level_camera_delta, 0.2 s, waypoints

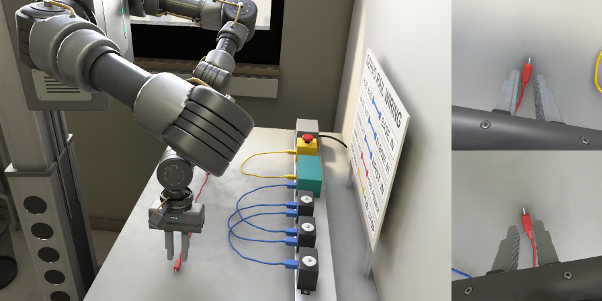R -97 646 669, -2 99 -14, -99 0 13, 21. L -44 646 1050, 2 99 14, 99 0 -13, 21. Base. Camera 681, 1 50 87, 100 -1 0

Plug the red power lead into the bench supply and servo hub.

R500521500500500500500 L500521500500500500500 B500500500
